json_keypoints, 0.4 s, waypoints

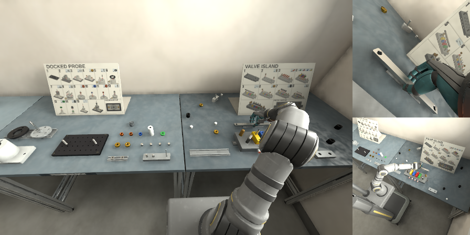R 507 -297 18, 0 0 -100, 100 0 0, 12, tips 13 28 104, 17 52 105, 3 53 105. Base. Camera 22 156 551, 72 -2 -69, -3 -100 0
{"arm": {"points": [506.3, -297.0, 138.3, 491.0, -297.1, 18.2, 522.6, -297.1, 18.3], "thumb": [12.8, 28.4, 104.4], "index": [17.4, 52.5, 104.9], "middle": [3.4, 52.6, 105.3]}, "base": [0.0, 0.0, 0.000]}

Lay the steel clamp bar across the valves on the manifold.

{"arm": {"points": [506.1, -297.0, 145.1, 496.7, -297.1, 25.0, 516.7, -297.1, 25.1], "thumb": [14.9, 45.7, 98.6], "index": [16.8, 42.8, 102.0], "middle": [3.5, 46.3, 103.0]}, "base": [0.0, 0.1, 0.000]}
